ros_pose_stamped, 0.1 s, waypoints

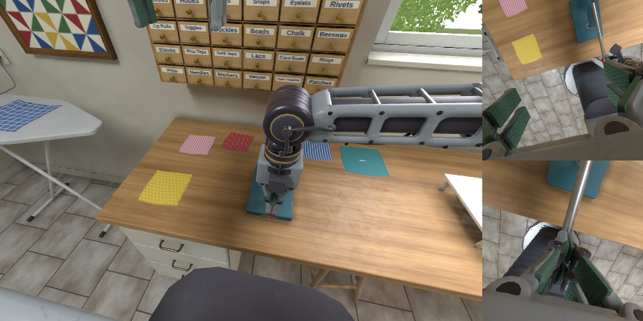R 394 0 238, 0 0 -100, -1 -100 0, 0. L 471 190 567, 0 0 -100, 0 -100 0, 112. Camera 106 18 639, 71 15 -69, 20 -98 0
right_pose: {position: {x: 0.3938, y: 0.0003, z: 0.2383}, orientation: {x: 1.000, y: -0.005, z: 0.000, w: 0.002}}
right_gripper: {position: 0.0000}
left_pose: {position: {x: 0.4707, y: 0.1905, z: 0.5670}, orientation: {x: 1.000, y: 0.001, z: -0.001, w: 0.001}}
left_gripper: {position: 0.1120}

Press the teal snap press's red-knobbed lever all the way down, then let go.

right_pose: {position: {x: 0.3935, y: 0.0001, z: 0.2233}, orientation: {x: 1.000, y: 0.000, z: -0.001, w: 0.000}}
left_pose: {position: {x: 0.4711, y: 0.1913, z: 0.5669}, orientation: {x: 1.000, y: 0.001, z: -0.001, w: 0.001}}
